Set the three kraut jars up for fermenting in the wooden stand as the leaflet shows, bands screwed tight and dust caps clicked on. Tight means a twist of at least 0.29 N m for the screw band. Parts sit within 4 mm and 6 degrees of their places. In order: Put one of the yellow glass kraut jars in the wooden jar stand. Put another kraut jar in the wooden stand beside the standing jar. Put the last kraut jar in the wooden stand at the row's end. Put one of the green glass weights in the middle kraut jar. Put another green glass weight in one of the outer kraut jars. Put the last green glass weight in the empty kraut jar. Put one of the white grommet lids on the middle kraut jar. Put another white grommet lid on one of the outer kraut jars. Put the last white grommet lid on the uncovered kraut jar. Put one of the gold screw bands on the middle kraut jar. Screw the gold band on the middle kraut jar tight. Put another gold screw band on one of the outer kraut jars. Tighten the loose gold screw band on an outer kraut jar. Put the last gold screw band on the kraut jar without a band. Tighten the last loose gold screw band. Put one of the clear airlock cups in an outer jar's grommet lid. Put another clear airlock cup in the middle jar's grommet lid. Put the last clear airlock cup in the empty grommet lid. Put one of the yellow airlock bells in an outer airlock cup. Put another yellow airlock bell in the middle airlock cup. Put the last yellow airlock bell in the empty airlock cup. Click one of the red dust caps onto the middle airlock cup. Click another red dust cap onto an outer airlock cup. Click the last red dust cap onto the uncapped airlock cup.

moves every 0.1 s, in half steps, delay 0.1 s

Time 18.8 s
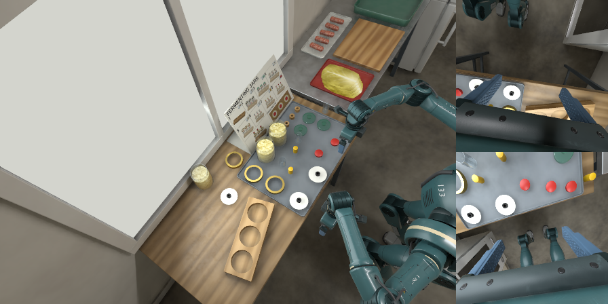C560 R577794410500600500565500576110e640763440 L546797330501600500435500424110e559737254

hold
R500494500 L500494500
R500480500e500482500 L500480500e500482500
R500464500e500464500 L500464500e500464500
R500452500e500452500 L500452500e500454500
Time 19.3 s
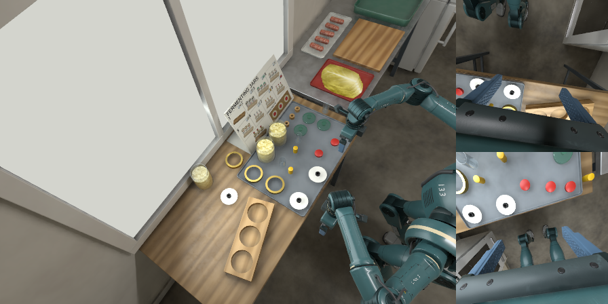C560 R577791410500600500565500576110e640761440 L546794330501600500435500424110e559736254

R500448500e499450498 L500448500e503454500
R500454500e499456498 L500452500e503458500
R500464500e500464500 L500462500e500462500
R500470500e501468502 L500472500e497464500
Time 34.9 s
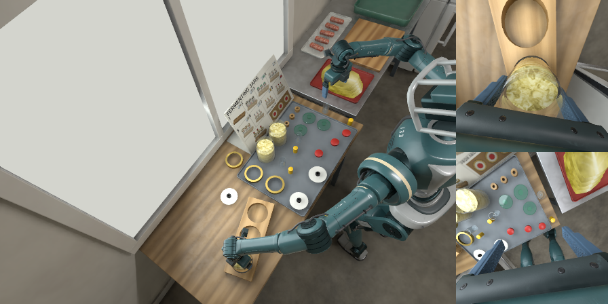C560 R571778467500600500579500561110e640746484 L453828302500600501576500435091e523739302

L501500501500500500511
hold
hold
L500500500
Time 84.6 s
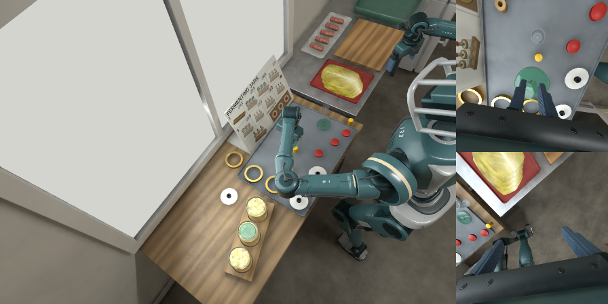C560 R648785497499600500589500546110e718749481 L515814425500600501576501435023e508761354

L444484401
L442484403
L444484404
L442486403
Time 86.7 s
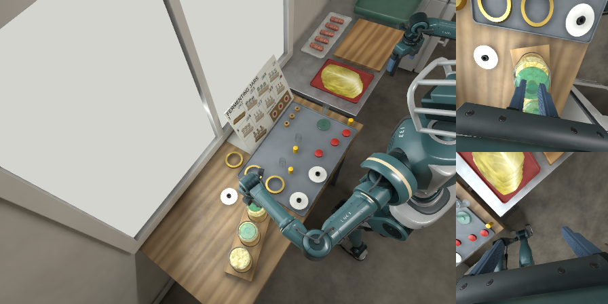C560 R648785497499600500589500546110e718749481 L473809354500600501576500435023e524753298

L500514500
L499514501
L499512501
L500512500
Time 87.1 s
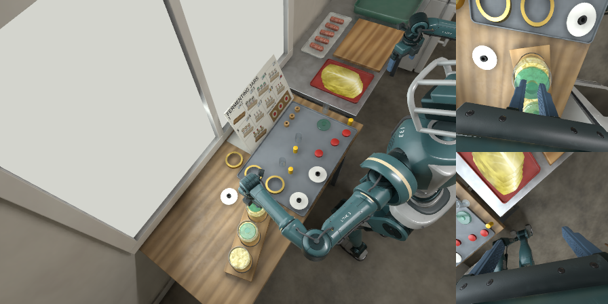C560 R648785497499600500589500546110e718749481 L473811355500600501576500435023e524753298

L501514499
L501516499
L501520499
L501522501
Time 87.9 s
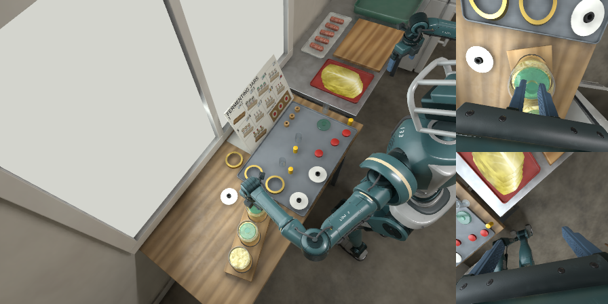C560 R648785497499600500589500546110e718749481 L473818355500600501576500435023e524754298

L500506500
hold
hold
L500502500500500500515
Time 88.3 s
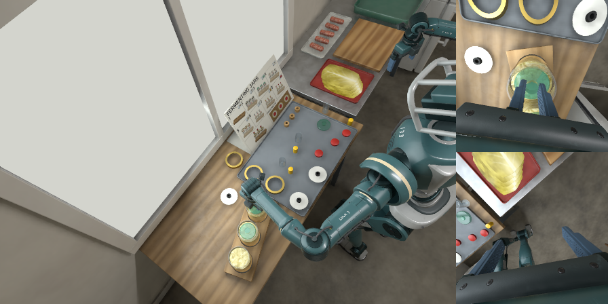C560 R648785497499600500589500546110e718749481 L473820355500600501576501435023e524754298

L500500500500500500513
hold
hold
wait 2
L500482500
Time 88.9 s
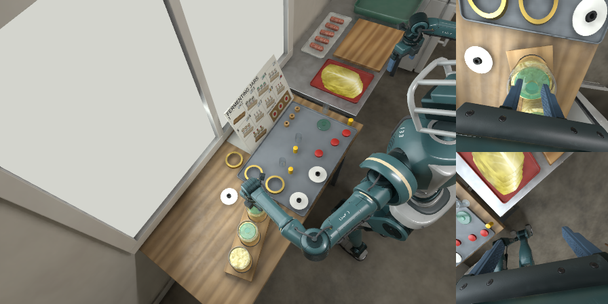C560 R648785497499600500589500546110e718749481 L473820355500600501576501435036e524754298

L503464503
L515456519
L530464538500500500505
L547482561
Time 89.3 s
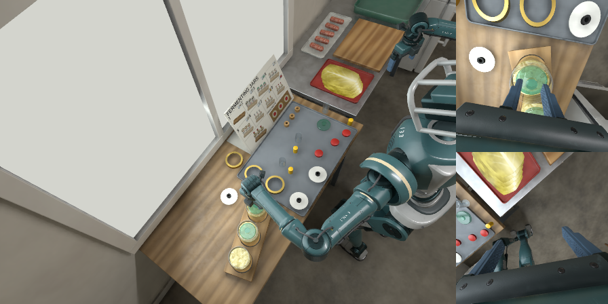C560 R648785497499600500589500546110e718749481 L474814356500600501576501435036e524753298

L561500576499500499503
L567510584
L568514586
L568516586
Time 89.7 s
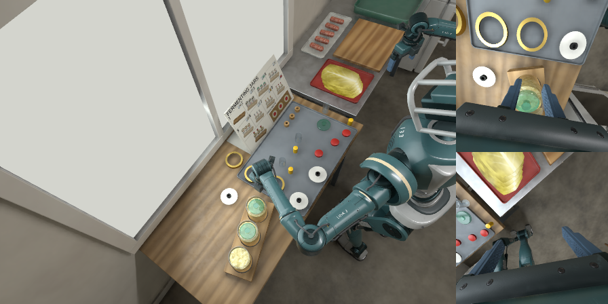C560 R648785497499600500589500546110e718749481 L486812371500600501576500435039e520755303

L568516586501500499503
L568514586
L568514586e470516572
L568514586
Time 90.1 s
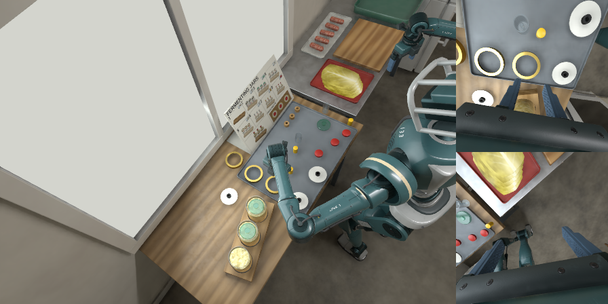C560 R648785497499600500589500546110e718749481 L501816389501600501576500435042e514759315

L567514587
L568516586
L565514583500500500504
L567512584
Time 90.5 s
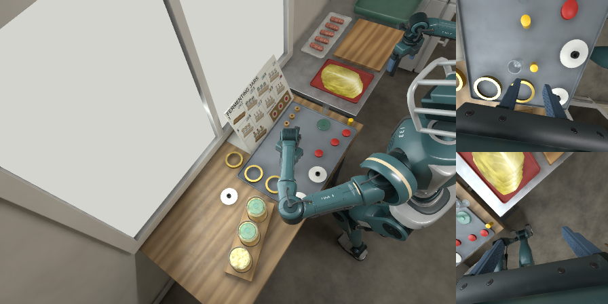C560 R648785497499600500589500546110e718749481 L515819407501600501576500435042e509763332

L568512586
L568514586
L568514583
L567516584e519512598
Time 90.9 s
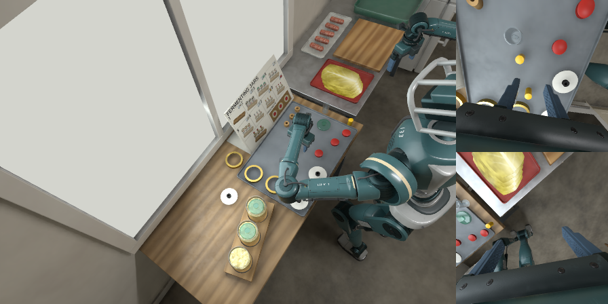C560 R648785497499600500589500546110e718749481 L529822425501600500576500435046e509768354

L566518586
L566518586
L567520584
L568522583
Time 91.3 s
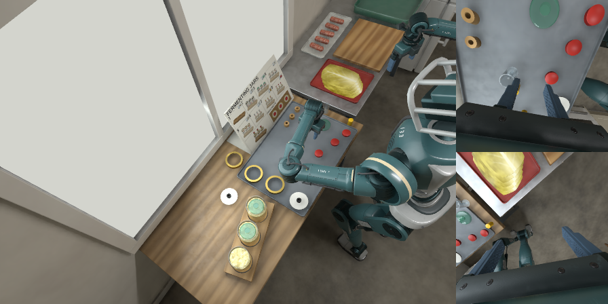C560 R648785497499600500589500546110e718749481 L544825442501600500576500435046e514771375

L567526581
L562528577
L556530569
L542530552
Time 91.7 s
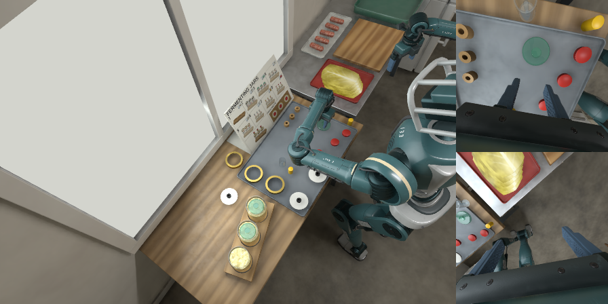C560 R648785497499600500589500546110e718749481 L558831459501600500576499435046e526774393

L526530534
L512524519
L506516508
L502508504
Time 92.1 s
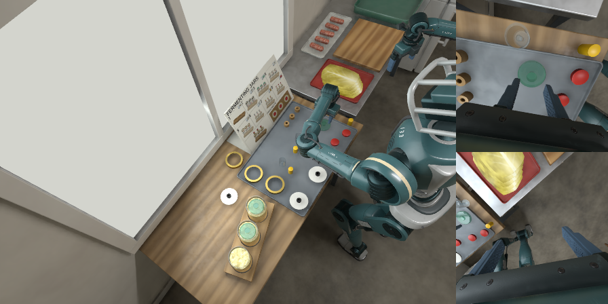C560 R648785497499600500589500546110e718749481 L564837468501600500576500435046e534777401

L500504500
hold
hold
L500512500
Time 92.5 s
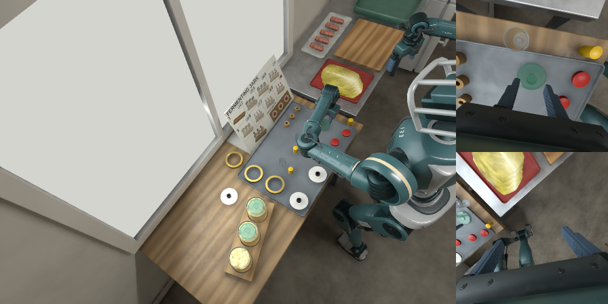C560 R648785497499600500589500546110e718749481 L565838468501600501576500435046e534777401

L500524500
L500532500
L499534501
L499528501
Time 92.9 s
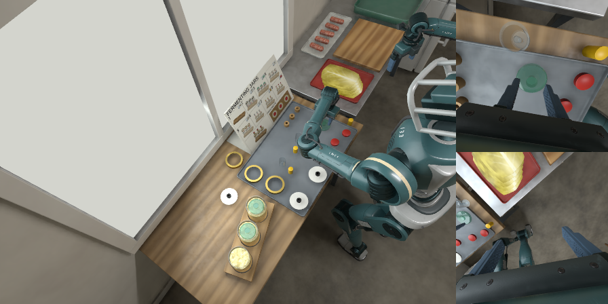C560 R648785497499600500589500546110e718749481 L565842468501600501576500435046e535779401

L500518500501500501468
L500510500
L500506500
L500504500
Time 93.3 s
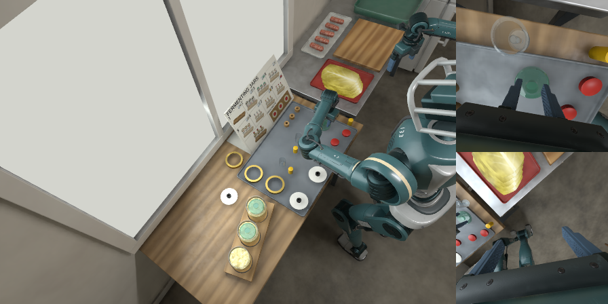C560 R648785497499600500589500546110e718749481 L565846468500600501576501435033e536781400

hold
hold
L497486489
L491472474
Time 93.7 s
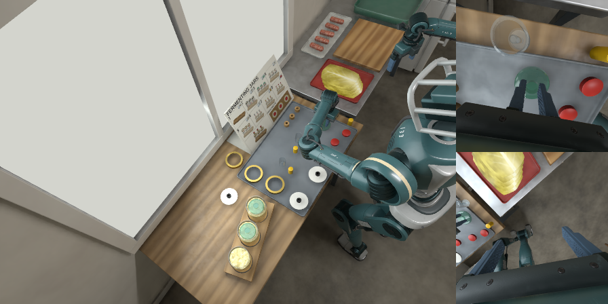C560 R648785497499600500589500546110e718749481 L564846468500600501576501435023e536781400

L482458449
L475456423
L467458408
L465462401
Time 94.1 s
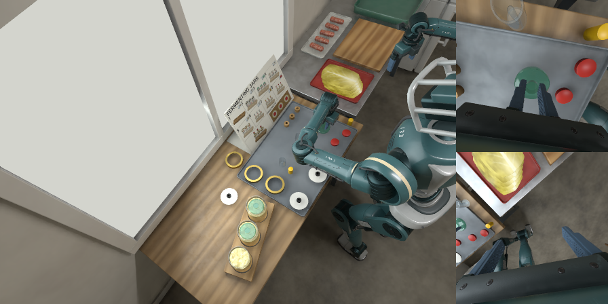C560 R648785497499600500589500546110e718749481 L561839458500600502576501435023e527778392

L463468400
L462470399
L459474399
L456474399
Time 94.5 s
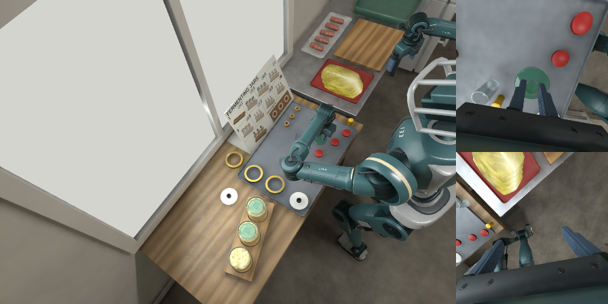C560 R648785497499600500589500546110e718749481 L553832437500600502576501435023e515775374

L453476399
L452476401
L451478399
L449478401
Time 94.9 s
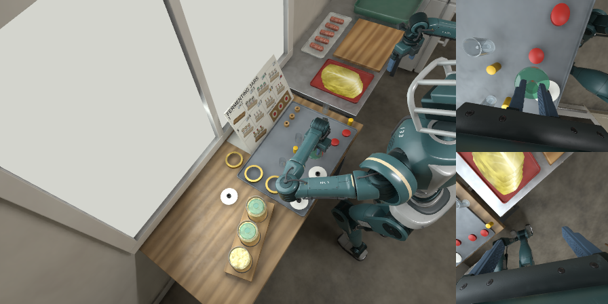C560 R648785497499600500589500546110e718749481 L544827416500600502576501435023e509770351

L447478401
L445478402
L444478404
L445478405
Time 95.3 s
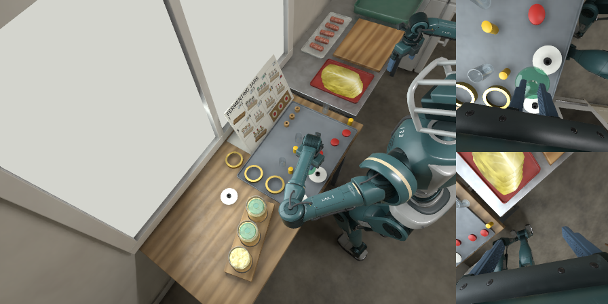C560 R648785497499600500589500546110e718749481 L533823396500600502576501435023e511763324

L444478407
L440478408
L436480407
L437480409e564474426
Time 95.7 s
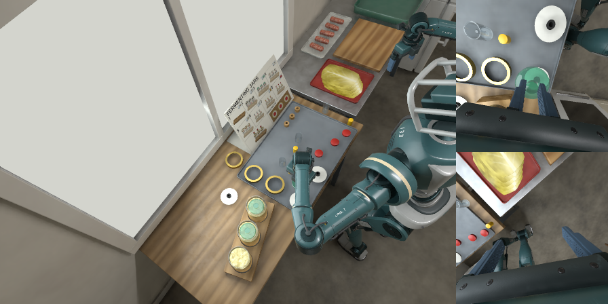C560 R648785497499600500589500546110e718749481 L520818376500600502576501435023e522755301

L436480410
L434478411
L433478413
L432478414
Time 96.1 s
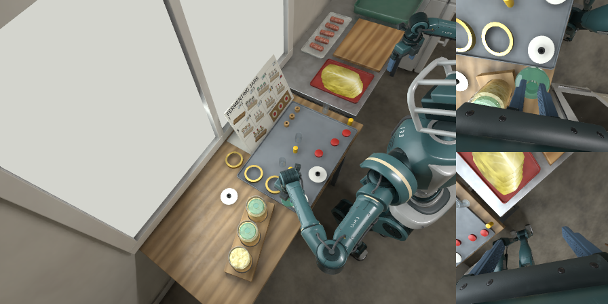C560 R648785497499600500589500546110e718749481 L507814357500600502576501435023e535749287

L430480416
L429480417e519500488
L427482416
L426482418
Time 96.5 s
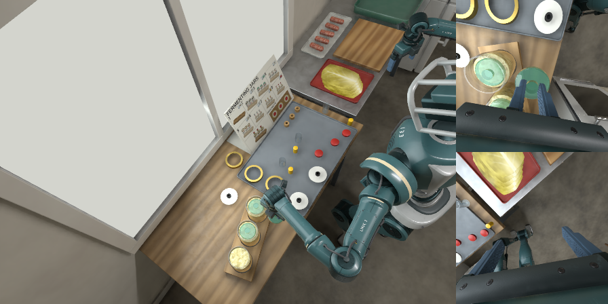C560 R648785497499600500589500546110e718749481 L492809339501600501576501435023e542747282

L423484418
L422486422
L419488425e474508517
L420490428e467516522
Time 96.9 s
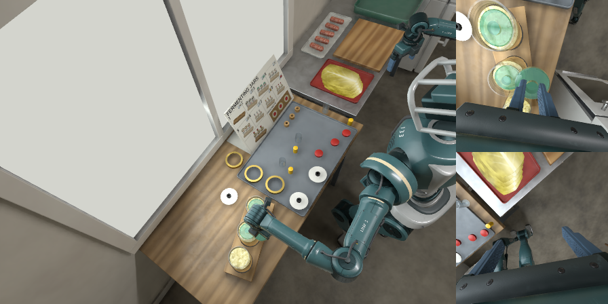C560 R648785497499600500589500546110e718749481 L476806322501600502576501435023e542747282

L420496431
L426502436
L442508451
L460512467
